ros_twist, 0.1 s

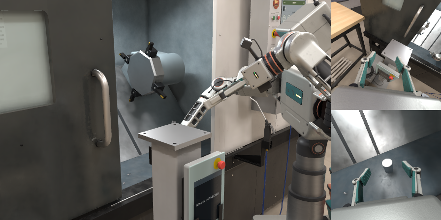R 707 -536 132, 44 -72 -53, -86 -52 0, 107. L 517 489 652, 76 -31 -58, -38 -93 0, 70. Camera 630 1482 885, 3 -97 -25, -100 -3 -2

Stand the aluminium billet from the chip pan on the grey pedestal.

right_twist: {linear: {x: 0.006, y: -0.001, z: -0.006}, angular: {x: 0.00, y: 0.00, z: 0.00}}
right_gripper: {position: 0.107}
left_twist: {linear: {x: -0.031, y: 0.032, z: 0.000}, angular: {x: 0.00, y: 0.00, z: 0.00}}
left_gripper: {position: 0.070}
